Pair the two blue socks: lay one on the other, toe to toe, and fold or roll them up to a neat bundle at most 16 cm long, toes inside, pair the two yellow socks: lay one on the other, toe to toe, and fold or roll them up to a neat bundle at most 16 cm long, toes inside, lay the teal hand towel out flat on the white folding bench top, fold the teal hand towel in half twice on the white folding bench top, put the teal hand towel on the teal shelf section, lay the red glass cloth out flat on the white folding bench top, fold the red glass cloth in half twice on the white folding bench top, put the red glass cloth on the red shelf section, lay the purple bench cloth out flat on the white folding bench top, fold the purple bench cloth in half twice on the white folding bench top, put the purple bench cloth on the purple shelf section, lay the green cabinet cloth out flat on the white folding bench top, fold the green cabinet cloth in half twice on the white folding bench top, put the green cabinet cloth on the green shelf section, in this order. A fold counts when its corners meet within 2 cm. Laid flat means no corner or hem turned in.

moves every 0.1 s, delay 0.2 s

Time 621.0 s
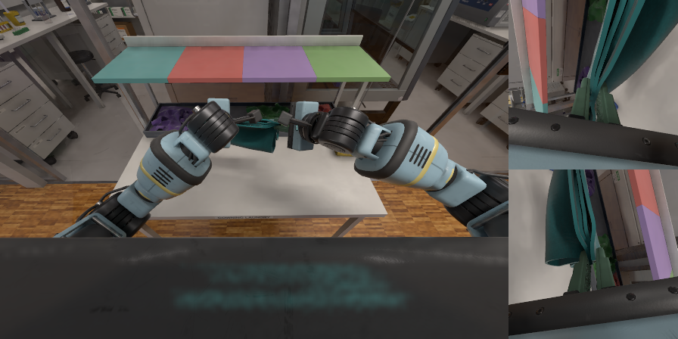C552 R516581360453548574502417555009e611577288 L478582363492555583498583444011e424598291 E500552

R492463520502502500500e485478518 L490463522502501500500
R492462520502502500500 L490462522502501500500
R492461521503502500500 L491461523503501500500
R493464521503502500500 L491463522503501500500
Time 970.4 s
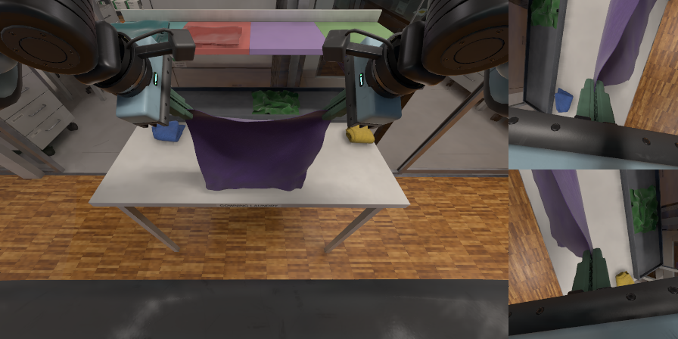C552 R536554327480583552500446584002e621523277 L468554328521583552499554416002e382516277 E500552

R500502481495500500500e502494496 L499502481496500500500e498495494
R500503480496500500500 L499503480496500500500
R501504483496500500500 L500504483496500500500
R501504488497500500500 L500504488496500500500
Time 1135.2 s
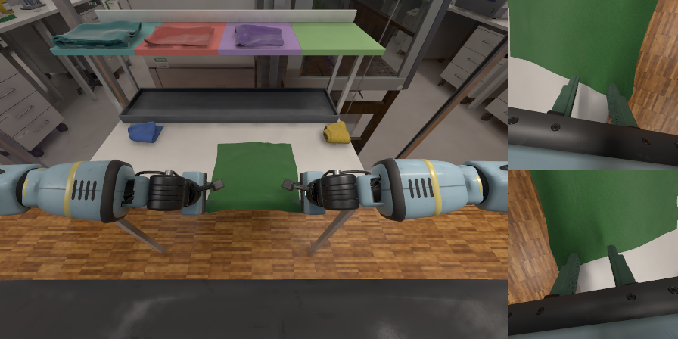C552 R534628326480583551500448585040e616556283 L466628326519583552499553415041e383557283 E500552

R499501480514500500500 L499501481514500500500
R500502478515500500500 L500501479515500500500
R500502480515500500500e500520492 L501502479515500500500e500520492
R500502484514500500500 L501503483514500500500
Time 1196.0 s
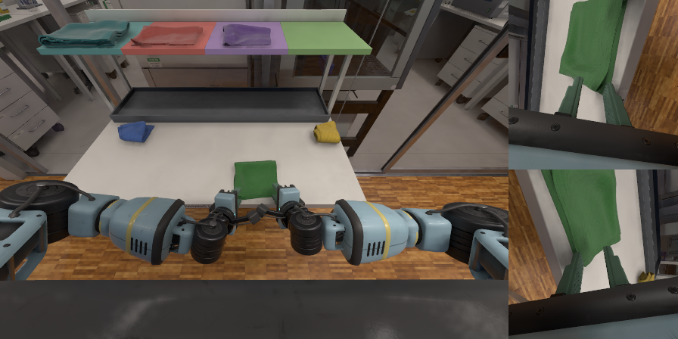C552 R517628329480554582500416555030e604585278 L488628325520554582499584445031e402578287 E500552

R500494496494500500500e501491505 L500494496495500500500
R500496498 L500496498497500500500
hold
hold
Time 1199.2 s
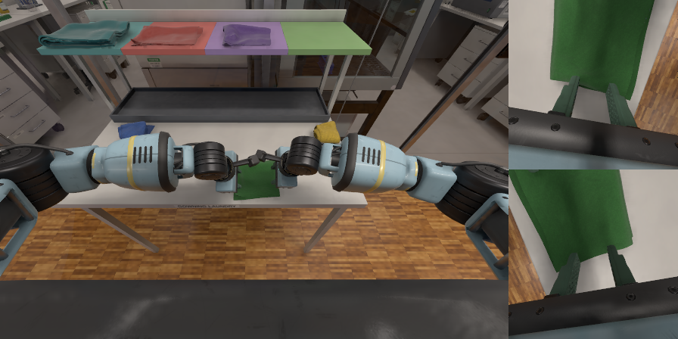C552 R517624342479589541501458591040e600569290 L488625338520589541499542409040e403562294 E500552

L498507496
L499508497
L500508498
L500508498
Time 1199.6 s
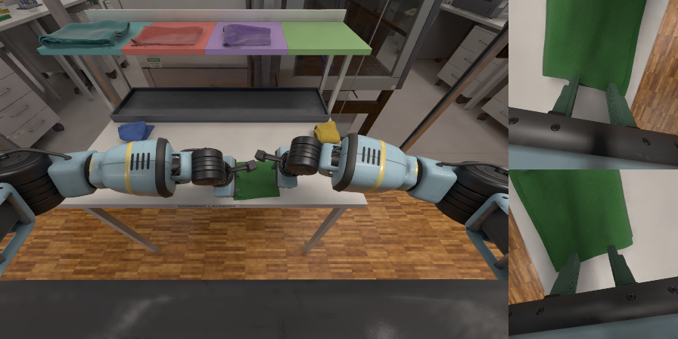C552 R517624342479589541501458591040e600569290 L486627335520589541499542409040e401564293 E500552

L500508498
L500508498
L500506499
L499504500
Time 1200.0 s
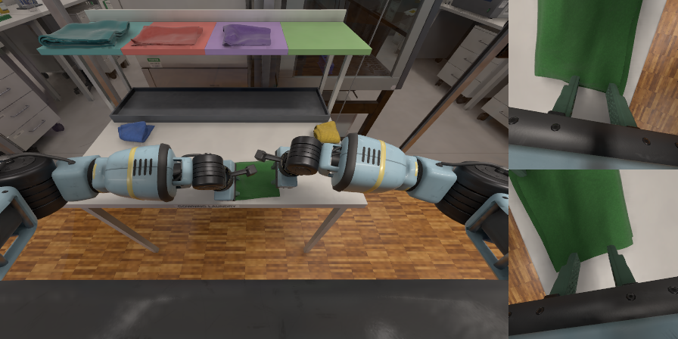C552 R517624342479589541501458591040e600569290 L486631334520589541499542409040e402566292 E500552

hold
hold
hold
hold
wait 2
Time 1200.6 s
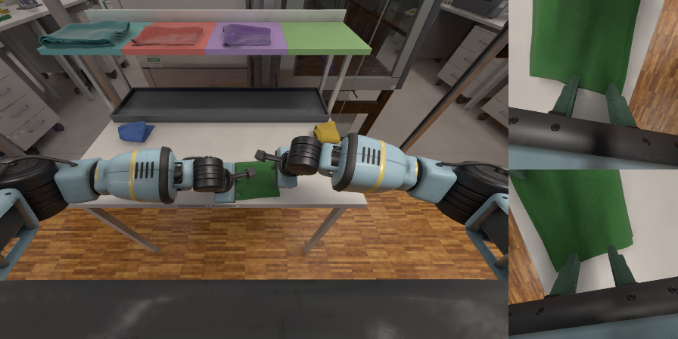C552 R517624342479589541501458591040e600569290 L486632334521589541499542409039e402567292 E500552

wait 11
L500499501
L500497502
L500493503
L501489503
L501489503
L502491503
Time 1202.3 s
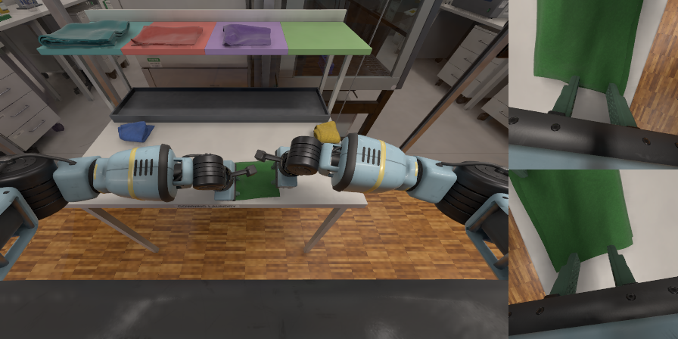C552 R517624342479589541501458591040e600569290 L486630335520589541499542409040e402566292 E500552

L502492505
L503493506e504492504
L503495506
L503496505
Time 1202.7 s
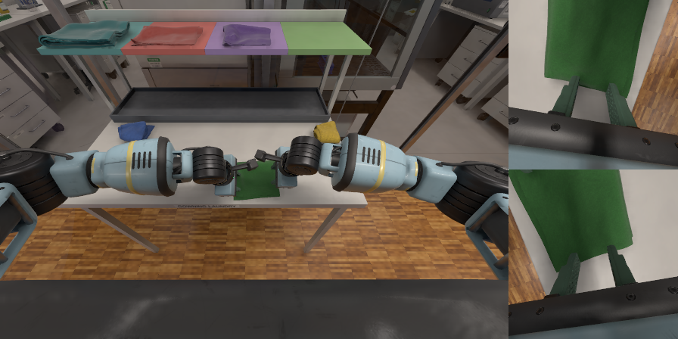C552 R517624342479589541501458591040e600569290 L487626337520589541499542409040e402564293 E500552

L502498503
hold
hold
hold
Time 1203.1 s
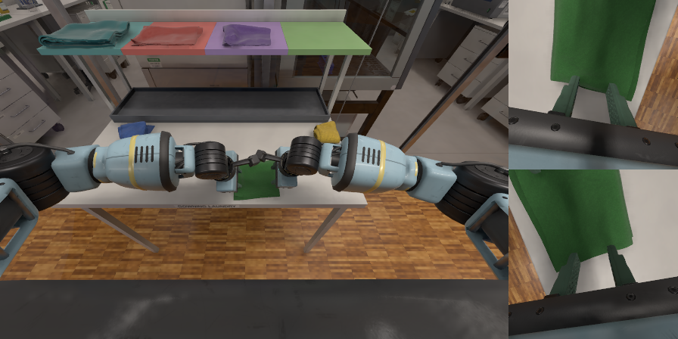C552 R517624342479589541501458591040e600569290 L488625338520589541499542409040e404562294 E500552

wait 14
R500503500 L500502500
R500506500 L500505500
R500510500 L501509501
R500512500500500499500 L501511502
R501514500 L500512502
R500513500 L500512501
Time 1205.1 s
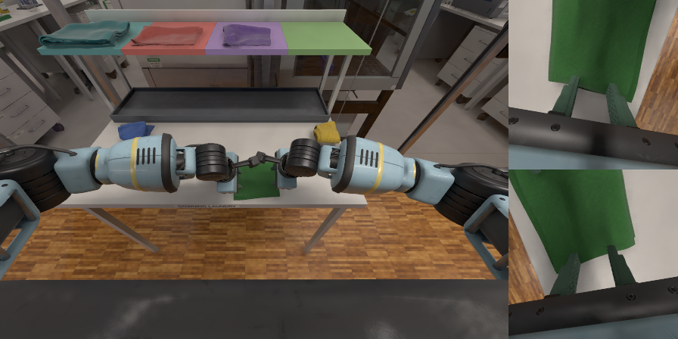C552 R517627342479589541501458591040e599571289 L488627339520589541499542409040e404563294 E500552

R500510500 L500510501500501500500
R500506500 L500506501
R500503500 L500503501
L500502500
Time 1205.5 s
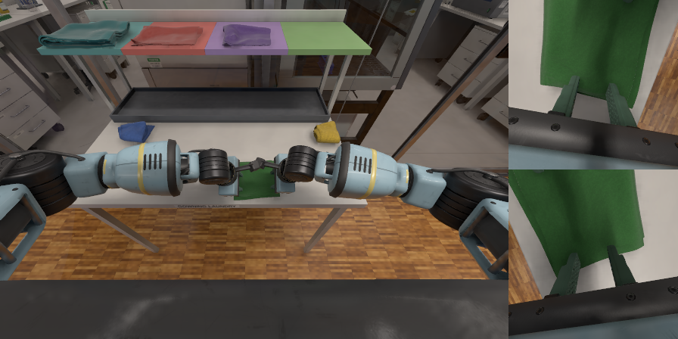C552 R517632342480589541500458591040e598573289 L489632339521589541499542409040e405566294 E500552

hold
hold
R500503498 L500502499
R500503496 L500502497
R501503492 L500502494
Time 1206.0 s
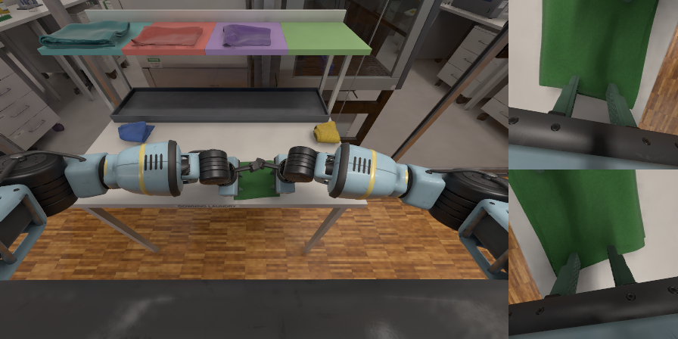C552 R517632342480589541501458591040e598573289 L489632339521589541498542409039e405566294 E500552

R501503488500499500500 L499502491500499500500
R501503485 L499503489
R501504484 L500503488
R501504484 L500503487
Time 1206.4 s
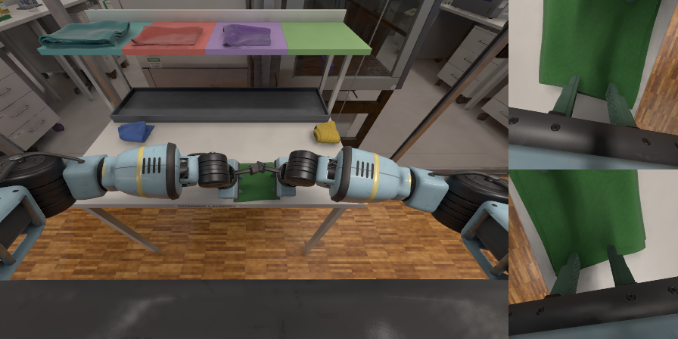C552 R517632338479588542500457590039e600574288 L488632337520589541499542409039e404566293 E500552

R501504484 L500503487
R501504485 L500504488
R501504486 L500504490
R501504490 L500504492
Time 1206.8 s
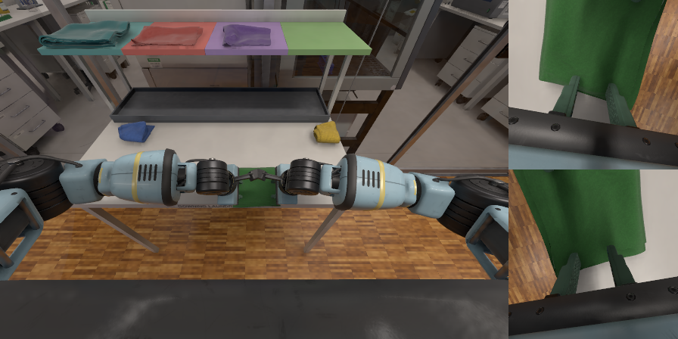C552 R517632332479588542500457590039e602575286 L489632332520589541499542409039e403567292 E500552

R501504493 L500504494
hold
R501504498
hold
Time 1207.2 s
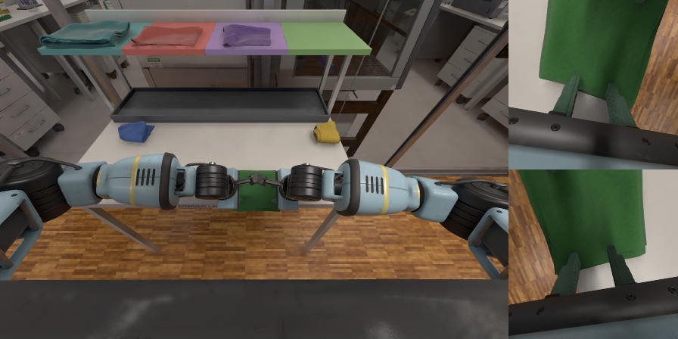C552 R517632328479588542500457590039e603576285 L489632329521589541499543409039e403568292 E500552

hold
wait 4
R502497499502501500500 L499497498502500500500
R502489499505501500500 L498489496505500500500
R501483499508501500500e505493501 L498482496508500500500e495493500
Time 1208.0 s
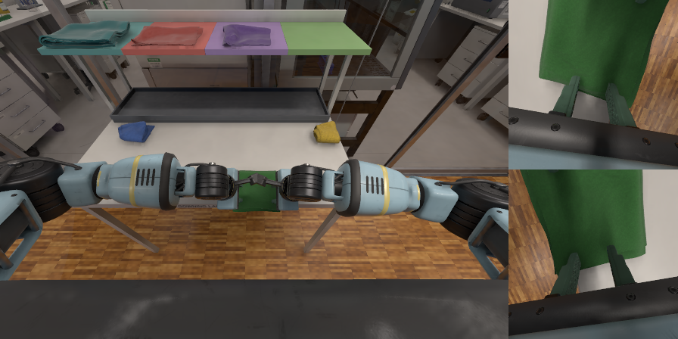C552 R517632328479588542500457590039e603576285 L489632329520589542499543410039e403568292 E500552

R501482498509500500500e505494500 L499482495510500500500
R501489493510500500500e504502497 L500489492511500500500
R501496490512500500500e503508494 L500496488511500500500
R500501484513500500500 L500501483513500500500
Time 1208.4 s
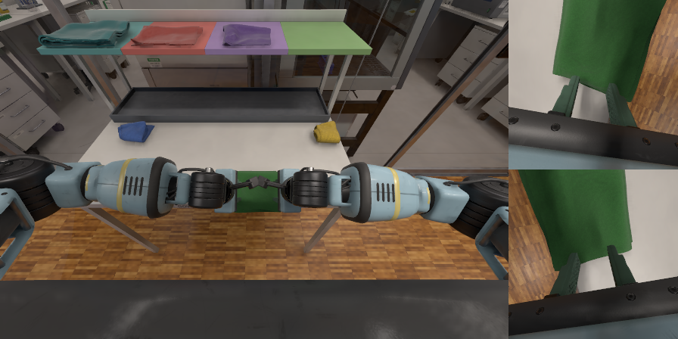C552 R518625327480583552501447585040e605574285 L488625327521583552499554416040e401566291 E500552

R500501480514500500500 L500501480514500500500
R499501477515500500500 L500502478514500500500
R499501478515500500500 L500501479515500500500
R500502482514501500500 L500502483514499500500
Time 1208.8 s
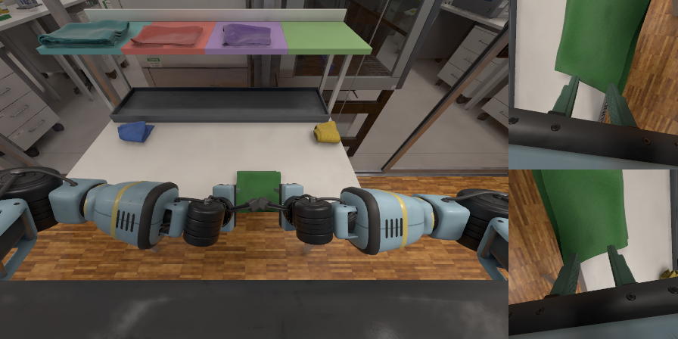C552 R518625320480571568501431573040e606579281 L488625319521571567499569427040e400571289 E500552

R500504487513501500505 L500504488513499500503e507514496
R500506493512500500500 L500506493512500500500
R500509497512500499500 L500509497512500500503
R500513498511500499500 L501513498511500500500
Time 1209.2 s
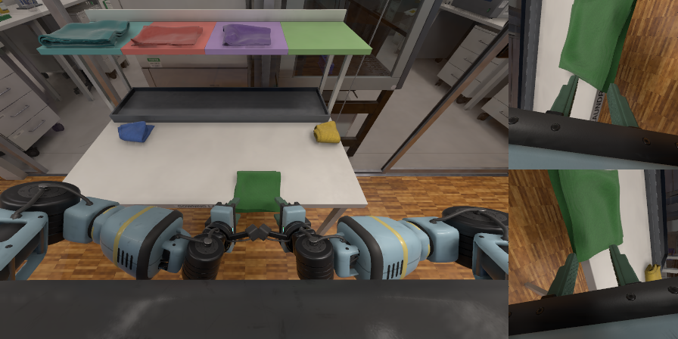C552 R517626313480556580501418557045e605587277 L488626313520556580500582443043e402579287 E500552

R500514499511500500500e496511494 L500514499511500500500
R500514499510500500500e496509495 L500515499510500500500
R500514499509500500505e496510494 L500514499509500500505
R500511499507500500500e497508495 L500511499507500500500
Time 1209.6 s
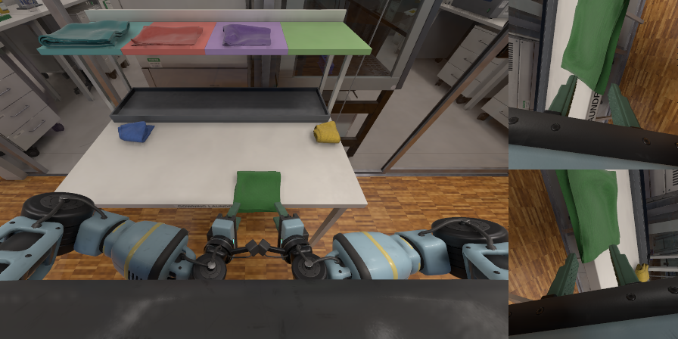C552 R518631312480542589500409543045e604592274 L488631312520542588500590457045e405585284 E500552

R500508499504500500500 L500508499504500500500
R500504500 L500504499502500500500
hold
L500500500
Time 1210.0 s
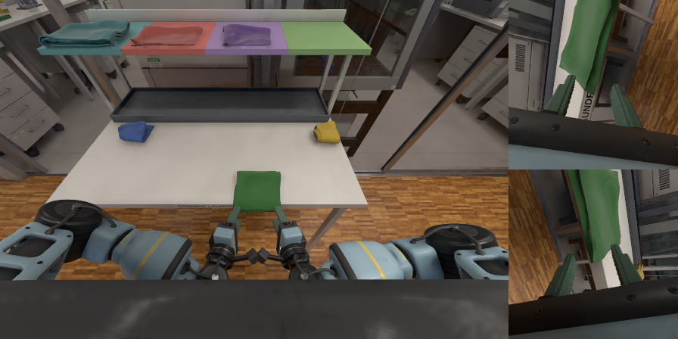C552 R517636312480534592500406535050e602595272 L488636311521534592500594465050e407589282 E500552

hold
L500500501
R500500503 L500500503
R500500507500500500504 L500500506500500500504
R500501511 L501500511
R500501514 L501501514
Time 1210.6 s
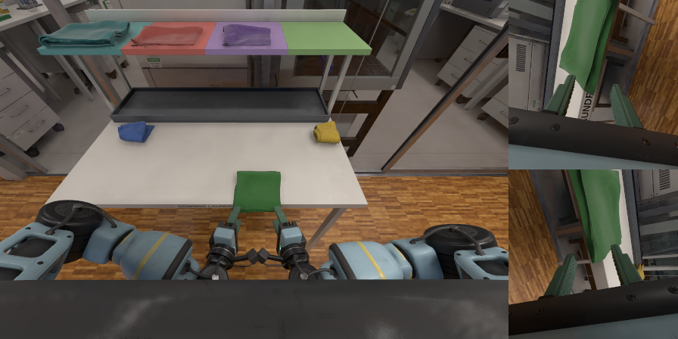C552 R517636312480534592500406535050e602595272 L488636312521534592500594466050e407590282 E500552

R500501515501499500497 L501501516500500501497e501493506
R499501514 L501500515e501492506
R500501512500500500500 L501500512e501495504
R499500508500500500495 L501500508499500500495
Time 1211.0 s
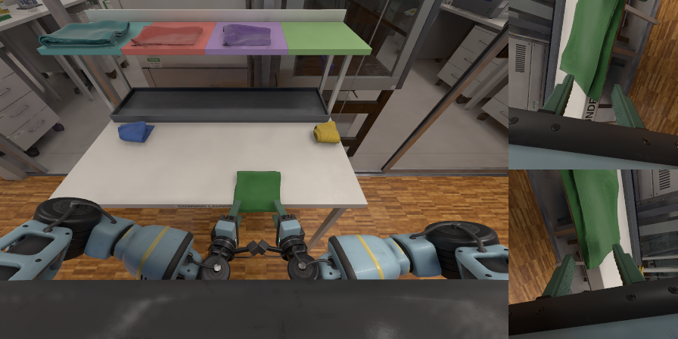C552 R517636317480533592500406534051e602594273 L488636317520534592499594466051e407588284 E500552

R500499504
R500497501500500500494 L500498501500500500494
R500496499 L500497499
R500496499500500500494 L500495499500500500494
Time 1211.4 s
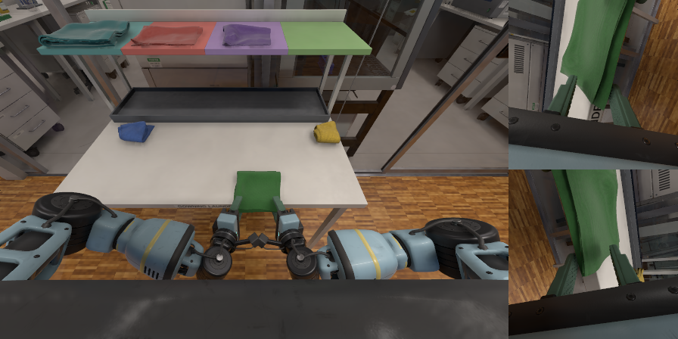C552 R517636321480533592500406534046e602593274 L489636321520534592499594465046e408586285 E500552

R500497500 L500496499
R500497500500500500491 L500497500500500500491
R500499499 L500499499
R501500498500500500492 L500500499500500500492
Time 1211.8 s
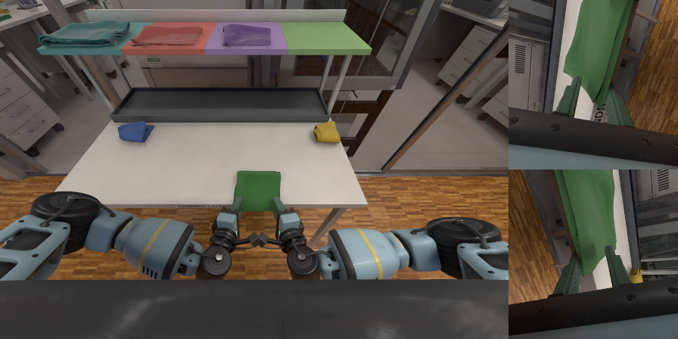C552 R517635321480533592500406534034e602592274 L489634321520534592499594465034e407586285 E500552

R501502498 L500502498
R500502499500500500492 L500502498500500500492
R500502499 L500502499
R500501499 L500502499500500500497
